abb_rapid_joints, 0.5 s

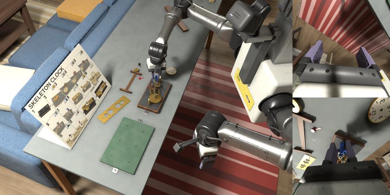R joints 89 58 -100 119 -96 81 -32, 446 -273 868, 1 -1 -100, -100 -7 -1, 26. L joints -16 129 26 125 124 -73 45, 377 310 1085, 0 0 -100, 0 -100 0, 94. Torso joints 406. Base. Camera 628 693 1946, -8 -60 -80, -99 13 0
T_ROB_R: MoveAbsJ [89.2,58.5,-100.1,119.2,-96.4,80.8,-32.4], vmax, fine, tool0;
T_ROB_R: g_MoveTo 25.9;
T_ROB_L: MoveAbsJ [-15.8,129.1,26.1,125.5,124.5,-73.5,44.9], vmax, fine, tool0;
T_ROB_L: g_MoveTo 94.0;
Set_torso [406.2];
Set_base [0.0,0.0,0.0];

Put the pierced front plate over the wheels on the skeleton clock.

T_ROB_R: MoveAbsJ [90.6,58.6,-99.1,119.6,-94.8,82.4,-32.5], vmax, fine, tool0;
T_ROB_R: g_MoveTo 26.0;
Set_base [0.1,0.1,0.0];
